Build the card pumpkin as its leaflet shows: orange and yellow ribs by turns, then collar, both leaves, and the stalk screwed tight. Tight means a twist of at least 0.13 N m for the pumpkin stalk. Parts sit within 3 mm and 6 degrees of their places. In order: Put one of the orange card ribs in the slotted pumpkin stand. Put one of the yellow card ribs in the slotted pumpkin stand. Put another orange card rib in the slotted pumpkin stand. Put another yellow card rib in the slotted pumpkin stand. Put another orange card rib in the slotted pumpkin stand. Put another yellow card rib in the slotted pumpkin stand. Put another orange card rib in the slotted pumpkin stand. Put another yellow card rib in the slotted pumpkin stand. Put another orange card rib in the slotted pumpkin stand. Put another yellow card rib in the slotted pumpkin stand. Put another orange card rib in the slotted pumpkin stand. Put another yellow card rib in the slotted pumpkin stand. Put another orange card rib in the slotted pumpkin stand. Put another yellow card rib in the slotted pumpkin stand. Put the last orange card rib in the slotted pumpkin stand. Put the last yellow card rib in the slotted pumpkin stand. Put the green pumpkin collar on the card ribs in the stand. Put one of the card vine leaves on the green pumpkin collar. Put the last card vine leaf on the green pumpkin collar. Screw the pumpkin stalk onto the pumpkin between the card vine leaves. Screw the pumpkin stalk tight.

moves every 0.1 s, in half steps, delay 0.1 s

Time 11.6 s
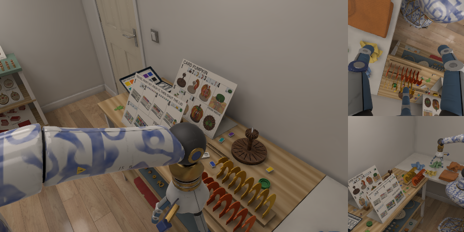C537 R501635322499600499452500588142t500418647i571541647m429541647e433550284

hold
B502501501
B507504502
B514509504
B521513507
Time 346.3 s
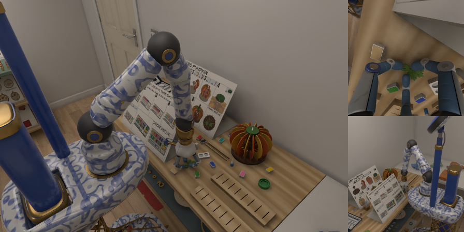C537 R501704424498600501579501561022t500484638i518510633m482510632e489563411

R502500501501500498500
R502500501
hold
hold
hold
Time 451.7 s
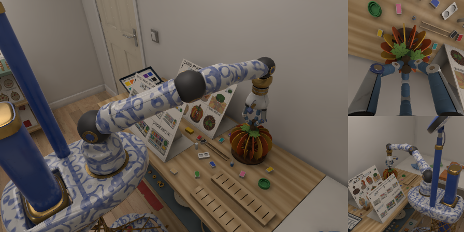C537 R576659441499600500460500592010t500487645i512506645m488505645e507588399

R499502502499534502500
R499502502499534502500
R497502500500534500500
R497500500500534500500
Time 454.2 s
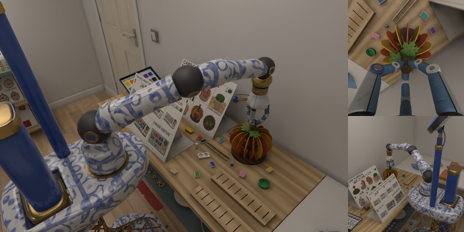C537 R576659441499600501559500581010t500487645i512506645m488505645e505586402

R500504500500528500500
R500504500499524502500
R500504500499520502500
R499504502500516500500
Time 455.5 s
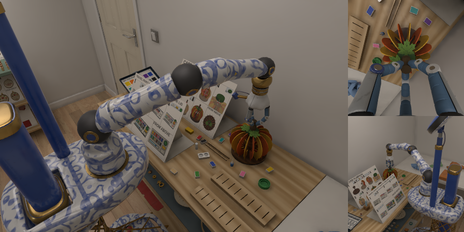C537 R576659441500600501580499559010t500487645i512506645m488505645e505585403

R499504502499524502500
R499504502500530500500
R500504500500532500500
R500504500500534500500
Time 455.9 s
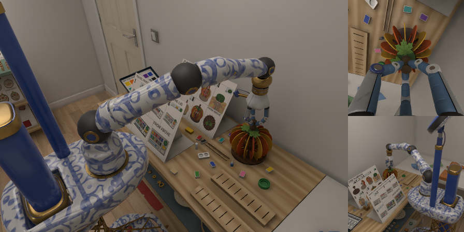C537 R575659441500600501591500542010t500487645i512506645m488505645e505584404

R499504502500534500500e502502497
R499504502500534500500e501502498
R500504500502534501500e500500503
R500504500502534501500
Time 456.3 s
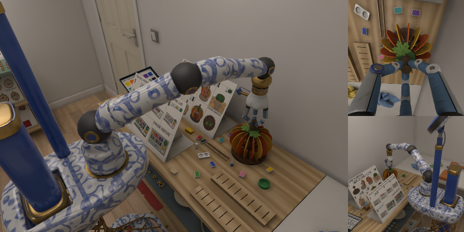C537 R575659441500600501598500518010t500487645i512507645m488505645e504584404

R500502500500534500500
R502502501500534500500
R502502501500534500500
R502502501500534500500
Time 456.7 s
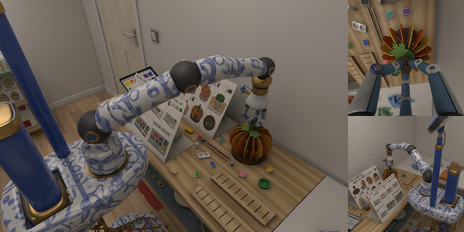C537 R575659441500600502600500492010t500487645i512506645m488505645e504583405

R500502503500534500500
R500502503500528500500
R500502503500524500500
R502502501500518500500
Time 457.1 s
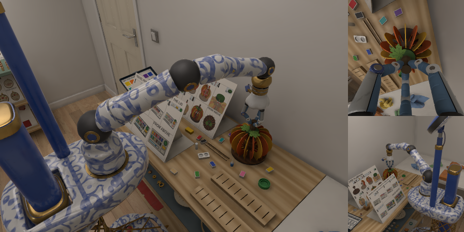C537 R575659441501600501595500469010t500487645i512507645m488505645e504583406

R502502501500512500500
hold
hold
hold
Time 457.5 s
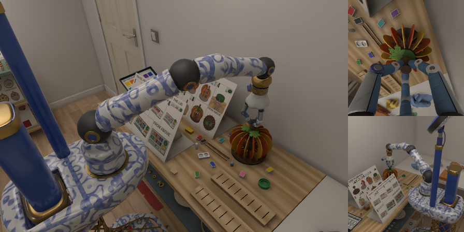C537 R575659441501600501592500461010t500487645i512506645m488505645e503583406

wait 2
R502502501502506501500
R502502501502512501500
R502502501500518500500
R502502501500524500500
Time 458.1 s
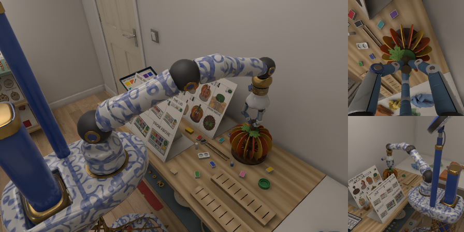C537 R575659441500600501590500456010t500487645i512506645m488505645e504583407

R502502501500528500500
R502502501500532500500
R500502503500534500500
R502502501500534500500
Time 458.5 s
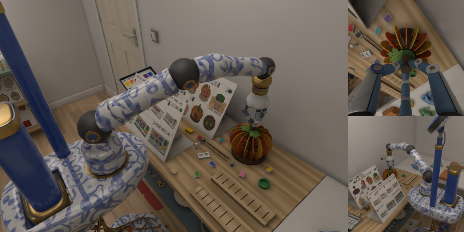C537 R575659441501600501577500436010t500487645i512507645m488505645e503583408

R502502501500534500500
R502502501500534500500e501500498
R502502501500534500500e501500496
R502502501501534498500e499498502
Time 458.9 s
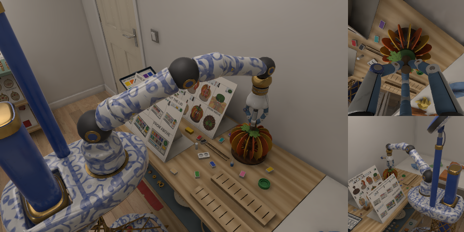C537 R575659441501600501558500419010t500487645i512507645m488505645e503582408

R502502501501534498500
R500502500500534500500
R500502500500534500500
R502502501500534500500
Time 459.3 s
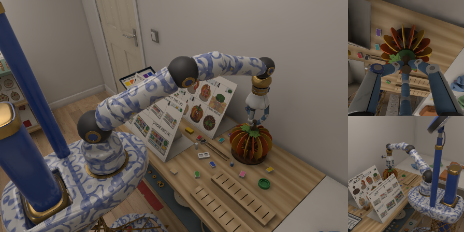C537 R575659441501600500535500406010t500487645i512507645m488505645e502582409

R502502501500530500500
R502502501500524500500
R502502501500516500500
R502502501500512500500
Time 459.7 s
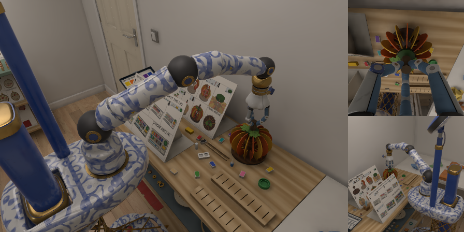C537 R575660441501600500515500401010t500487645i512507645m488505645e502582410

hold
hold
hold
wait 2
R500502500501506498500
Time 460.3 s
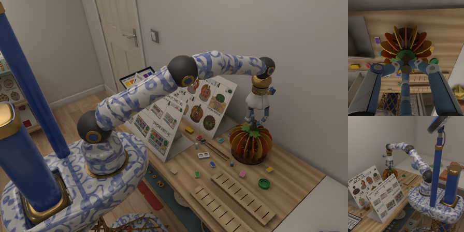C537 R575660441501600500511500401010t500487645i512507645m488505645e502582411

R500502500501512498500
R502502501502518501500
R502502501502524501500
R502502501500530500500
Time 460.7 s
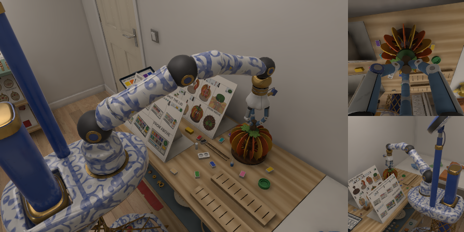C537 R576660441501600500500500400010t500487645i512507645m488505645e502581411

R502502501500532500500
R502502501500534500500
R500502503500534500500
R500502503500534500500
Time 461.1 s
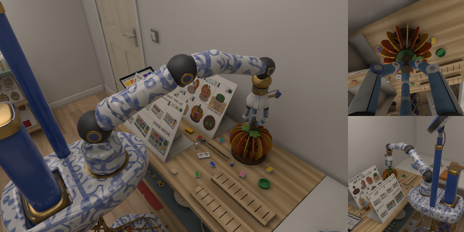C537 R576660442501600500475500403010t500487645i512507646m488505645e502581412

R500502503500534500500
R500502503500534500500
R502502501500534500500
R502502501500534500500e500498497
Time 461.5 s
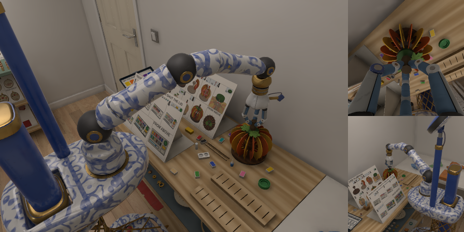C537 R576660442501600499451500413010t500487645i512507646m488506645e501581413

R499502502501534498500e500496497
R500502500501534498500e499498502
R502502501500532500500e499502504
R502502501500528500500
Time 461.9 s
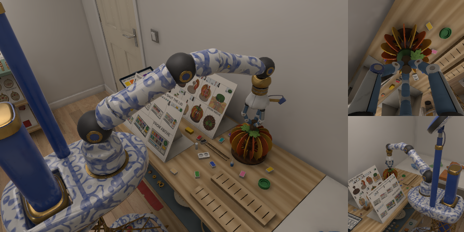C537 R576660442501600499430500428010t500487645i512507646m488506645e501581414

R500502500500524500500
R502502501500518500500
R502502501500512500500
hold
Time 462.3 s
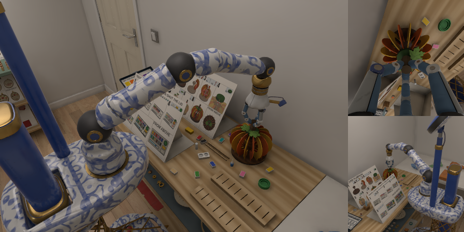C537 R576660442501600499419500441010t500487645i512507646m488506645e501581414

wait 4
Rt500507497i491495495m509496495
Rt500501500i499500500m501500500
Rt500499500i501500500m499500500
Rt500498500i501501500m499501500
Rt500498500i501501500m498501500
Rt500497500i502501500m498501500
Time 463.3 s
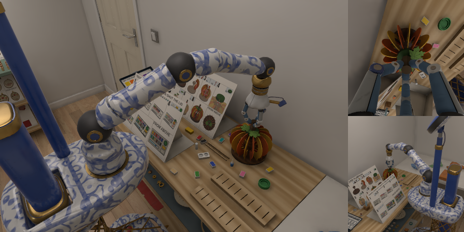C537 R576660442501600499418500442014t500486645i514508646m487507645e501581415

Rt500493501i507503500m494504501
Rt500493501i506503500m494504501
Rt500494501
hold
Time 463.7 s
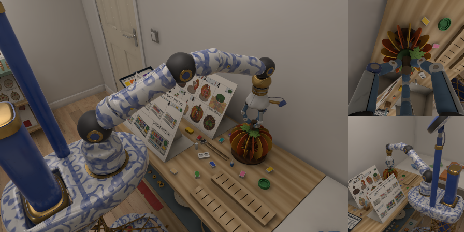C537 R576660442501600499419500442025t500480646i519510646m482510646e501581415

R500498500500496500500m499501500
R500496500500488500500t500499500
R498498499500474500500
R498498499500458500500
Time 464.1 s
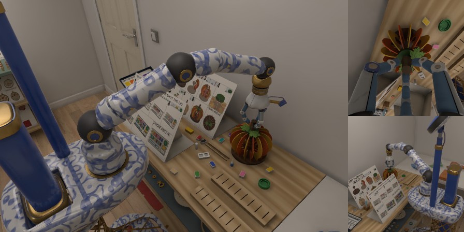C537 R576660442501600499421500438031t500477646i521512646m480511646e501581414

R500498500500440500500
R499500502500420500500
R498500499500406500500
R498498499500402500500
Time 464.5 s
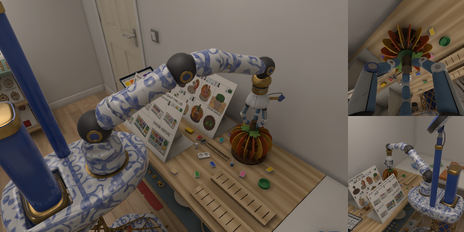C537 R576659442501600499456500410031t500476646i521512646m480512646e501581413

R498498499500404500500
R500500500500404500500e507506480
R500500500500402500500
R501500498500402500500
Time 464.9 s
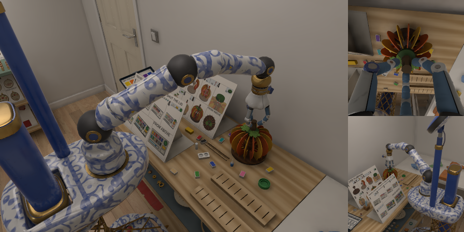C537 R575659442502600500529500404031t500476646i521512646m480512646e502581410

R500500500500402500500
R499500502500404500500
R499500502500404500500
R500500500500402500500
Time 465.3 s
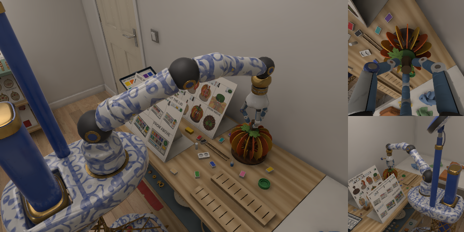C537 R575659442501600501586500450031t500476646i521512646m480512646e503582407

R501500498500402500500e508512481
R501500498500404500500
R501500498500404500500
R500500500499402502500
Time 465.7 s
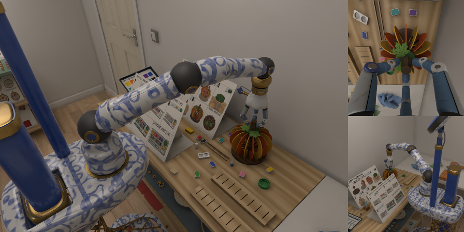C537 R575659441500600502598499522031t500476646i521512646m480512646e504584403

R501500498499404502500
R500500500500404500500
R499500502500404500500
R500500500500402500500e507512487
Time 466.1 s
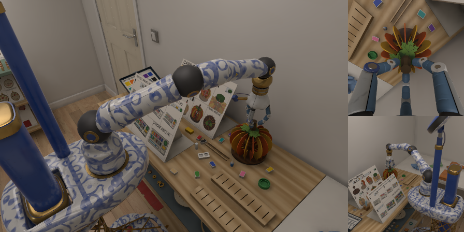C537 R576659441499600501557500582031t500476646i521512646m480512646e505586402

R501500498500402500500e506514485
R501500498500404500500
R499500502500404500500
R499500502500402500500
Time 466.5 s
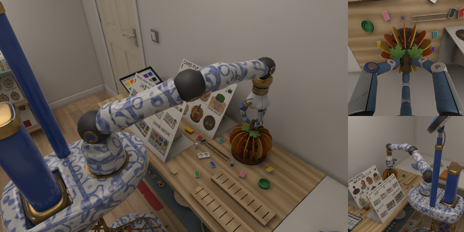C537 R576659441498600500486500599031t500476646i521512646m480512646e507588399

R498500499500402500500
R500500500500404500500
R499500502500412500500
R500500500501424498500e504510488
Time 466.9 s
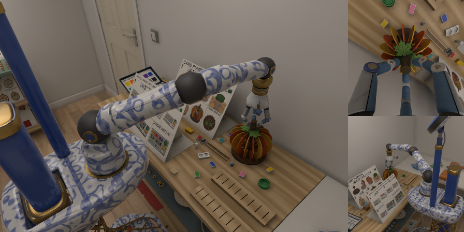C537 R576660441499600499422500563031t500476646i521512646m480512646e507590398

R500500500501442498500e504508488
R500500500500458500500
R499498502500474500500
hold
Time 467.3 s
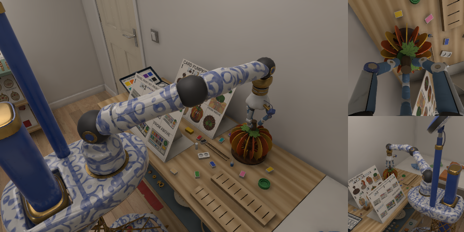C537 R576660441500600499402500521031t500476646i521512646m480512646e508591397

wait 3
R500500500
hold
hold
Rt500504500i496498500m504498500
hold
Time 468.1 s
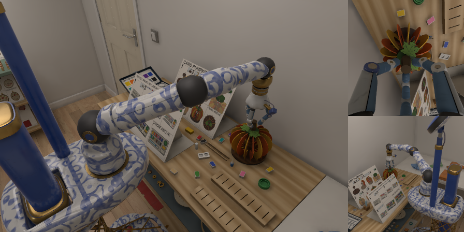C537 R576660441500600499401500517031t500476646i521512646m480512646e508591397

Rt500504500
Rt500504500i496498500m504498500
Rt500504500i496498500
Rt500504500i496498500m504498500
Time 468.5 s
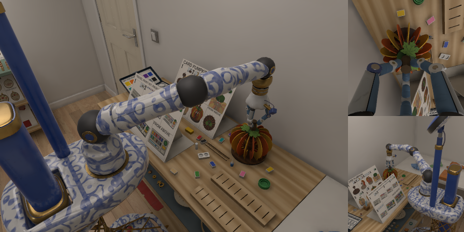C537 R576660441500600499401500517022t500481646i516510647m484509646e508591397

Rt500499500i501500500m504498500
R500500500t500505497i493495496m507496496
Rt500512494i485491491m514492492
hold
Rm512493493
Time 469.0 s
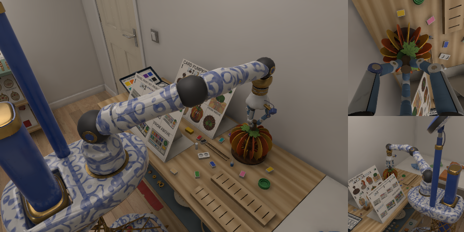C537 R576660441500600499401500517017t500483646i515509646m486508646e508591397

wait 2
R500498500500504500500
R500500500500512500500
R500500500500518500500
R498500499500524500500
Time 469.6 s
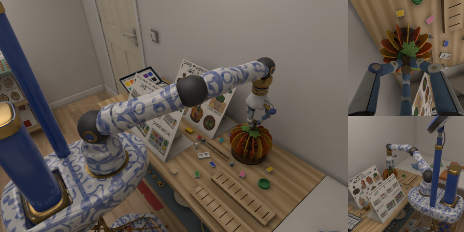C537 R576660441500600499402500521017t500483646i515509646m487508646e508591397

R498500499500528500500
R498500499500532500500
R498498499500534500500t500512494i484491491m514491491
R500498500500534500500t500513494i482490490m516490490
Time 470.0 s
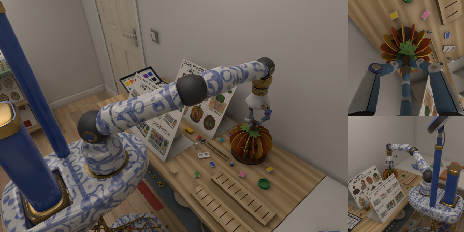C537 R576660441500600499409500541017t500483646i515509646m486508646e507590397

R500500500500534500500t500515493i481489489m518489489
R498500499500532500500t500513494i484490491m515491491
R498500499500532500500t500510495i487492493m512492493
R498500499499532502500
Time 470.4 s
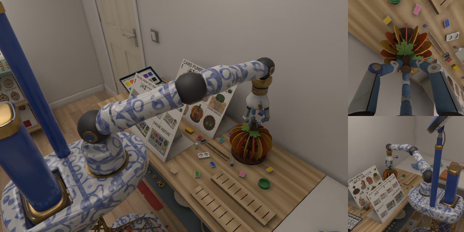C537 R576660441500600499422500563017t500483646i514508646m487508646e507589398

R498500499499528502500t500512495i485491492m514491492
R498500499500524500500t500514493i483490490m516490490
R498500499500518500500t500515493i481489489m518489489e502502494
R498500499500510500500e502504497
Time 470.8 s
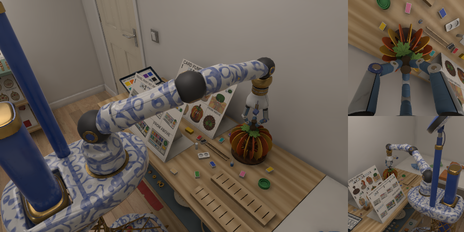C537 R576660441499600499438500578017t500483646i514508646m486508646e507589399

R500500500500504500500e500502500
R498498499500502500500i482488489
hold
Rt500510495i488492493m513493493
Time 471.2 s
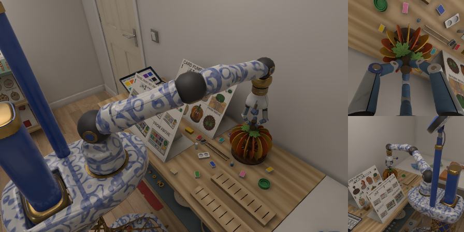C537 R576660441499600499442500582017t500483646i514509646m486508646e507589398

Rt500512494i486490492m515491491
Rt500514494i484489491m517490490
Rt500515492i482488489m518489488
hold
R500500500
R500500500500504500500
R500500500500512500500t500513494i485490491m515491491
R498500499500518500500t500510495i488492493m512493493
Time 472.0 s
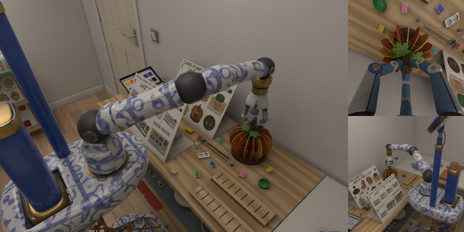C537 R576660441499600499445500583017t500483646i514508646m486508645e507589398

R498500499500524500500
R498500499500528500500t500511495i487491492m513492492
R498500499500532500500t500513494i485490491m516491491
R498500499500534500500t500515493i483489490m517489489
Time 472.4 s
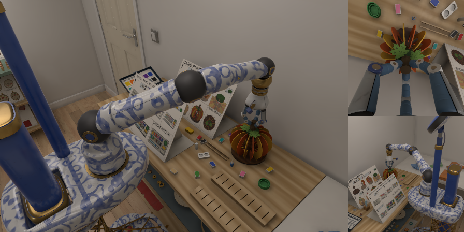C537 R576660441499600499461500592017t500483646i514508646m486508646e507588399

R498500499500534500500i483488489m518489488
R500502500502534501500
R500502500502534501500m518489489
R498502499500532500500
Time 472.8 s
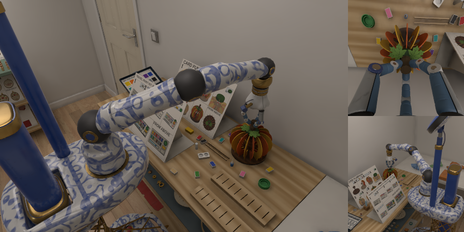C537 R576660441499600500487500599017t500483646i514508646m486508645e506588399

R498502499500532500500
R498502499500528500500
R498502499500524500500
R498502499500518500500
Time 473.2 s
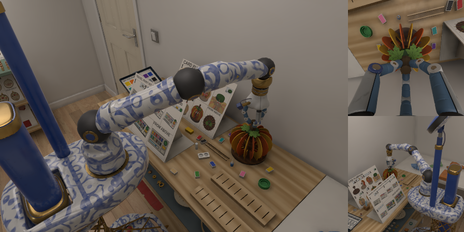C537 R576660441499600500509500600017t500483646i514508646m486508645e506587400

R500502500500510500500
R500502500499504502500
hold
R498502499500500500500
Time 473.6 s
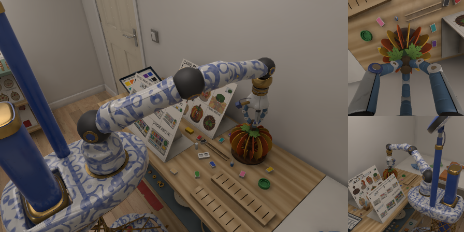C537 R576660441498600500517500599017t500483646i514508646m486508645e506587401

hold
hold
R500502500500506500500
R499502502500512500500
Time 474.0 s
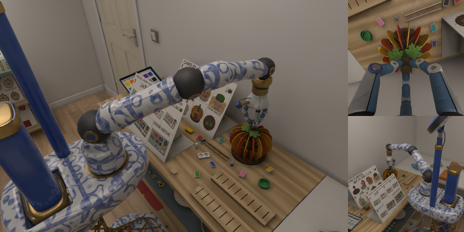C537 R576660441499600500518500598017t500483646i514508646m486508645e506587401

R499502502500518500500
R500502500500522500500
R499502502500528500500e501504498
R500502503500532500500
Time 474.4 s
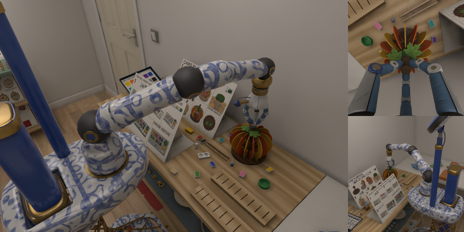C537 R576660441499600500532500595017t500483646i514508646m486508645e506586401

R499502502500532500500
R499502502500534500500
R499502502502534501500
R499502502502532501500
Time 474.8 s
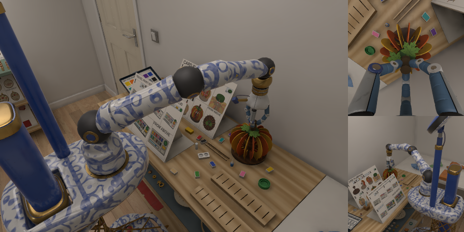C537 R576660441499600501555500583017t500483646i514508646m486508645e506587402

R499502502500532500500
R499502502500534500500
R499502502500530500500
R499502502500522500500
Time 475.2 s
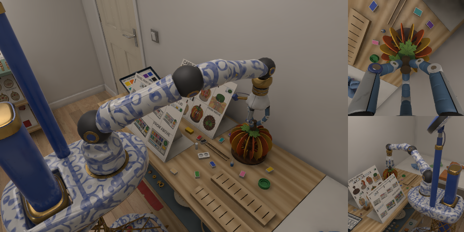C537 R576660441499600501574500567017t500483646i514508646m486508645e505586402

R499502502500516500500
R499502502500512500500
hold
hold
